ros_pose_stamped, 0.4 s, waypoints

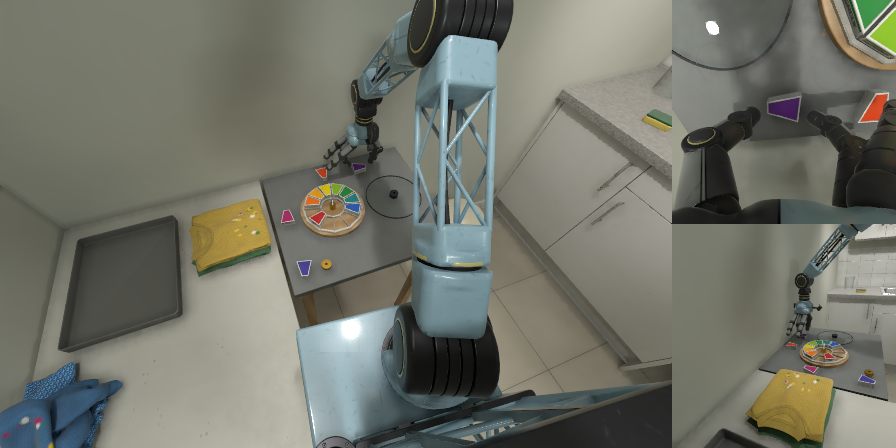R 786 -96 55, 0 1 -100, 5 100 1, 63, tips 0 -44 176, 30 125 157, 0 42 178, -30 124 157. Camera 9 186 824, 55 -13 -83, -23 -97 0
pose: {position: {x: 0.7862, y: -0.0956, z: 0.0555}, orientation: {x: 0.027, y: 1.000, z: 0.003, w: 0.000}}
gripper: {position: 0.0632}
thumb: {thumb_x: 0.0000, thumb_y: -0.0441, thumb_z: 0.1757}
index: {index_x: 0.0303, index_y: 0.1246, index_z: 0.1570}
middle: {middle_x: 0.0000, middle_y: 0.0423, middle_z: 0.1781}
ring: {ring_x: -0.0303, ring_y: 0.1244, ring_z: 0.1569}

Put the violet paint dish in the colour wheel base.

pose: {position: {x: 0.7867, y: -0.0957, z: 0.0286}, orientation: {x: 0.030, y: 1.000, z: -0.001, w: 0.000}}
gripper: {position: 0.0635}
thumb: {thumb_x: 0.0000, thumb_y: -0.0442, thumb_z: 0.1756}
index: {index_x: 0.0303, index_y: 0.1242, index_z: 0.1569}
middle: {middle_x: 0.0000, middle_y: 0.0426, middle_z: 0.1782}
ring: {ring_x: -0.0303, ring_y: 0.1238, ring_z: 0.1575}
